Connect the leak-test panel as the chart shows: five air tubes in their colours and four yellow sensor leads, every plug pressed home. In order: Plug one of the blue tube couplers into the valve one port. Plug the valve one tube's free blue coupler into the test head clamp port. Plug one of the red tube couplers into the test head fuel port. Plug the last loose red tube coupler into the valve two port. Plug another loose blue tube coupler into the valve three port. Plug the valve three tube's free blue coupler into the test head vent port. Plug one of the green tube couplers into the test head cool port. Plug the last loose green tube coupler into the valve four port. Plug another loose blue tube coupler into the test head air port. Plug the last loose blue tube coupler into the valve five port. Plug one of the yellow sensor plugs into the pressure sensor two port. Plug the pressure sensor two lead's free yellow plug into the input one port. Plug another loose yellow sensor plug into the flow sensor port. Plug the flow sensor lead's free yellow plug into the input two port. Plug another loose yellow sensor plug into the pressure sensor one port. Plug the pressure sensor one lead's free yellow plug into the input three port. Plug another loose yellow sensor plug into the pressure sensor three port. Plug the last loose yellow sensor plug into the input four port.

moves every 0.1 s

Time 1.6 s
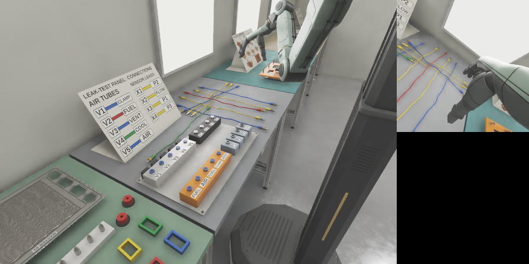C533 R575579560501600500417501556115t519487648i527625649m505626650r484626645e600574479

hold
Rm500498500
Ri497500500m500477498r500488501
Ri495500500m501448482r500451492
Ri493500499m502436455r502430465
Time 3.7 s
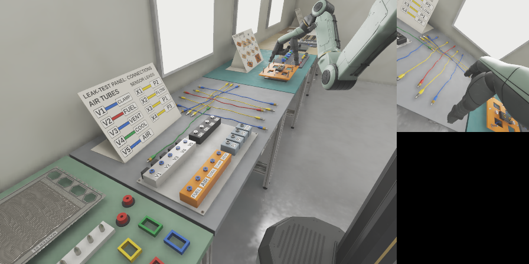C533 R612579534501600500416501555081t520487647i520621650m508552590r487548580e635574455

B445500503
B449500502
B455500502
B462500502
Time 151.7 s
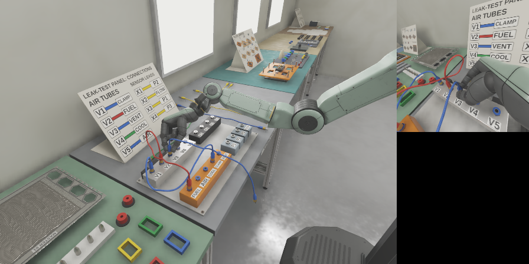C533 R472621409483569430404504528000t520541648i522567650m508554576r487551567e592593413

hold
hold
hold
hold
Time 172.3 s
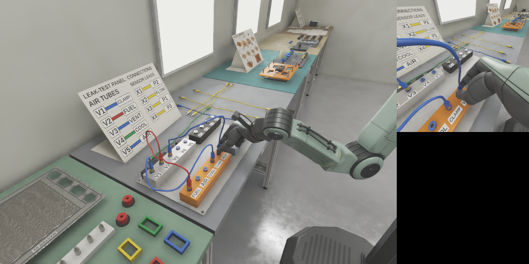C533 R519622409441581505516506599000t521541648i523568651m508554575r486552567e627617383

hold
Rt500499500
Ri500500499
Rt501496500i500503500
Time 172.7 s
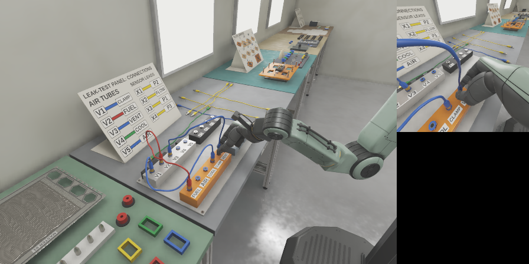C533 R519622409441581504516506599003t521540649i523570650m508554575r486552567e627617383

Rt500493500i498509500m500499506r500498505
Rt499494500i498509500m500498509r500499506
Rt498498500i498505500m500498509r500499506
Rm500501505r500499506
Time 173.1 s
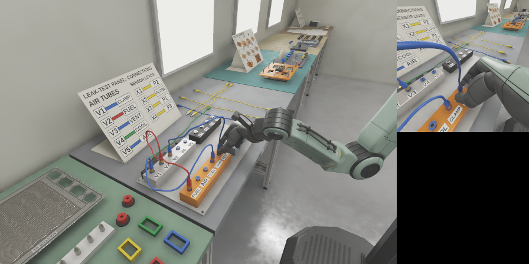C533 R519622409441581504516506599013t520534649i521579650m508552584r487551574e627617383

Ri499499500m500501504r500499505
Rm500500503r500498505
Rm500500503
Rm500500502
hold
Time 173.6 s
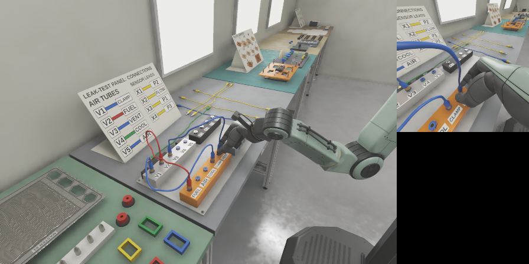C533 R519622409441581504516506599012t520534649i520578650m508552588r487548579e627617383

R503496500m500500501
R509486499
R514478499
R515476499
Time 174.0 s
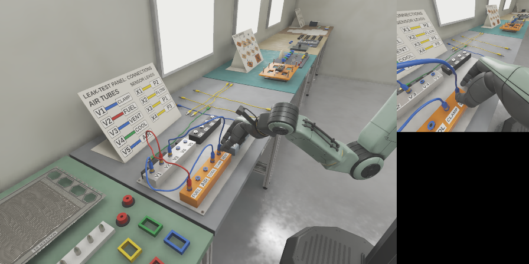C533 R522617409441581504516506599012t520534649i520578650m508552589r487548579e627618383

R513481499
R506491499
R501498500500500500500
hold
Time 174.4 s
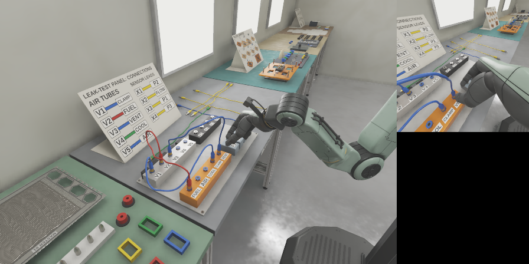C533 R526611408441581504516506599012t520534649i520578650m508552589r487548579e627618383

hold
R500499500
R500493500e501494500
R500485500e501485500
R500479500e500480500
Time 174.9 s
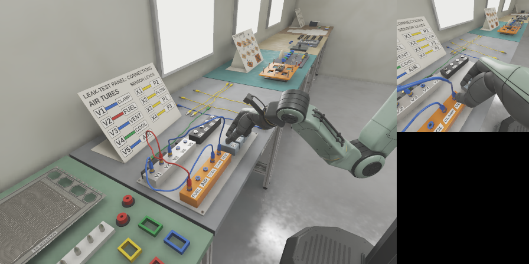C533 R526607408441580504516506599012t520534649i520578650m508552589r487548579e627614383

R500475500e498479500
R500475500e497479500
R500478500e499480500
R500481500e501481500
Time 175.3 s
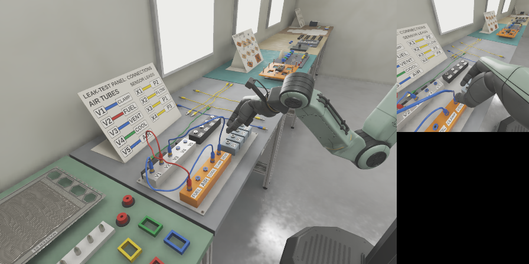C533 R526597408441580504516506599012t520534649i520578650m508552589r487548579e626605383

R500483500e502481500
R500487500e505482501
R500494500
hold
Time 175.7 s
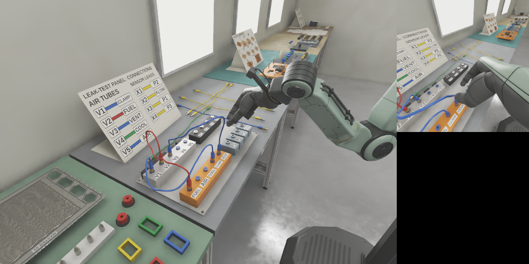C533 R526591408441580504516506599012t520534649i520578650m508552589r487548579e627598383

hold
hold
hold
R509485499504499501500t500498500i500502500
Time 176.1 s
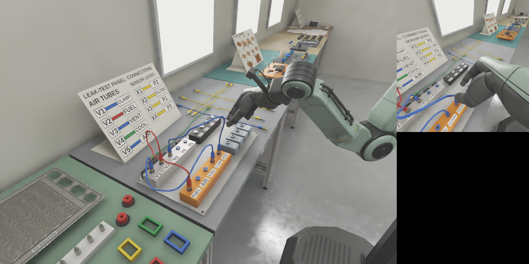C533 R526591408441581504516506599012t520534649i520578650m508552589r487548579e627598383

R517471498508498501500t500497500i500503500
R522462497511497501500t500497500
R525459499513498502500
R529461506514499500500
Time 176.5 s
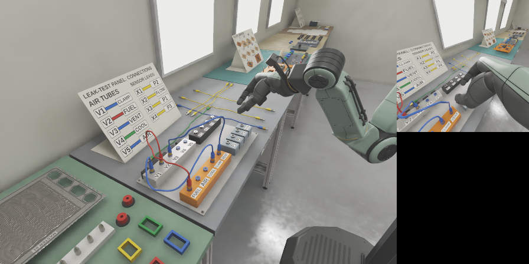C533 R535576408439578515512491599016t519531649i521581650m508552589r487548579e629599381

R531468516513501498500
R530483528512504494500
R527497538511506491500
R525505543510507489500
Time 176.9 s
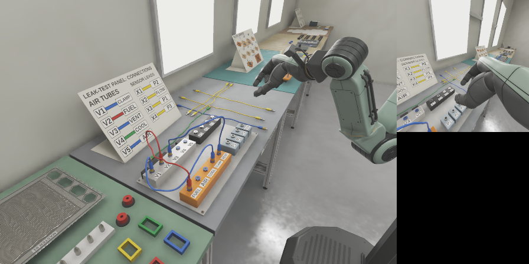C533 R549567419447579531515472595017t519531649i521581650m508552589r487548579e633600382

R524508544509508489500
R524510544509508489500
R523510544510507489500
R521510544509505488500
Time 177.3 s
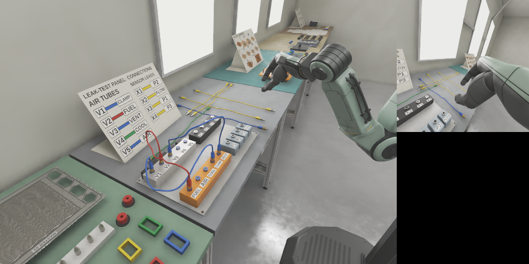C533 R561571439465581547518457588017t519531649i521581650m508552589r487548579e640601387

R516511544507503488500
R502514545504498490500
R487517544500492491500
R475518540495488493500
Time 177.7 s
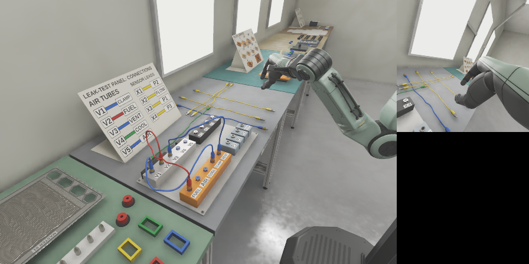C533 R563578459477584549507451587017t519531649i521581650m508552589r487548579e642602391

R466517535493486494500
R462517532492485495500
R462517532492485495500
R462517533492485494500
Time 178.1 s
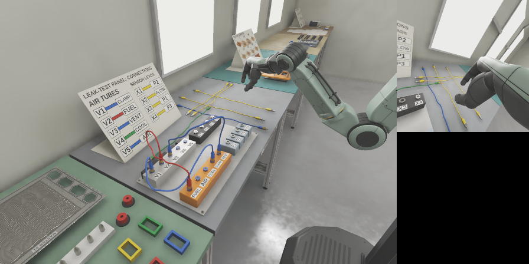C533 R547586473476591533483463591017t519531649i521581650m508552589r487548579e632599399

R462517533492485493500
R462517533493486493500
R462518532493486493500
R463517531493486493500
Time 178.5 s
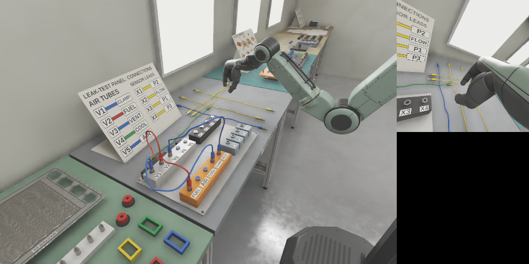C533 R531594488482597516460478589017t519531649i521581650m508552589r487548579e619591413

R464516530494487493500
R467514527495488494500
R470512523496489495500
R472511521497490495500
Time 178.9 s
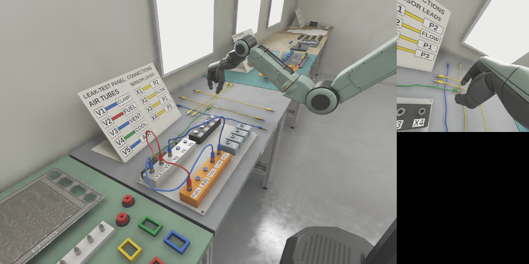C533 R517601499491600505442491581017t519531649i521581650m508552589r487548579e607580426

R477513521498491496500
R483516522498490497500
R486518522499489497500
R493523525500487498500
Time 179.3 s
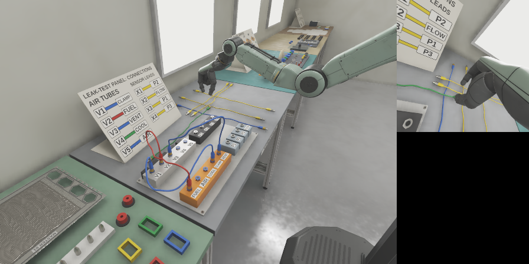C533 R509608509499600501430498571017t519531649i521581650m508552589r487548579e600568436

R502530527500485500500
R509533527501484501500
R513531525501485502500
R511525519501489502500
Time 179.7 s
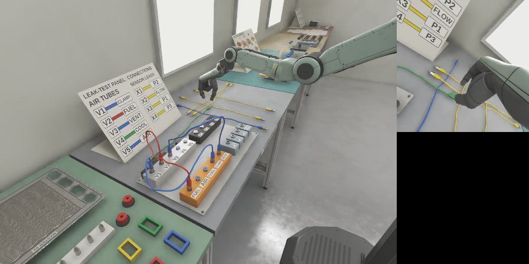C533 R512622520499600501415499553017t519531649i521581650m508552589r487548579e601561447

R507516512501493502500
R504508506500496502500
hold
hold
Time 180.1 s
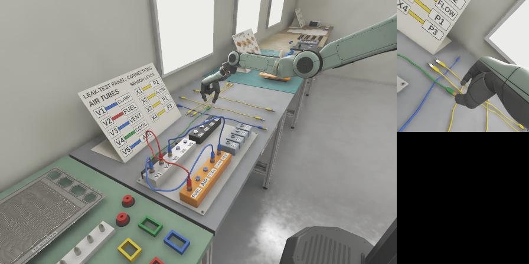C533 R514626524497600501412497547017t519531649i521581650m508552589r487548579e602558450

hold
R501510493500501500500
R502520487
R502523489500501499500
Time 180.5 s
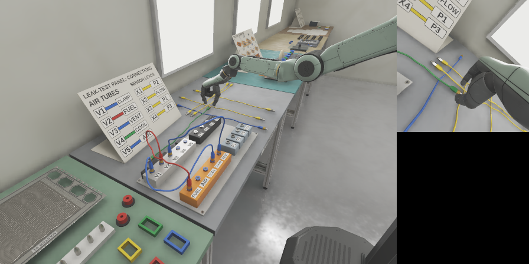C533 R515631521497600501412497547017t519531649i521581650m508552589r487548579e603561448

R501518494
R500510498
hold
R500501500
